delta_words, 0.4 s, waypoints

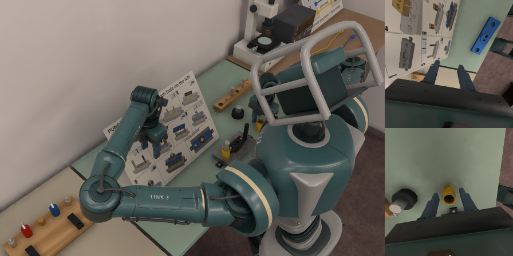R 287 1033 1050, 0 100 -1, 75 -1 -67, 49. L -121 834 730, 0 100 1, 74 1 -67, 44. Base. Camera 1066, 1 71 70, 100 -1 0

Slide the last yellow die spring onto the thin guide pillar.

R down 3 L right 0 tipaway 0 B500500500
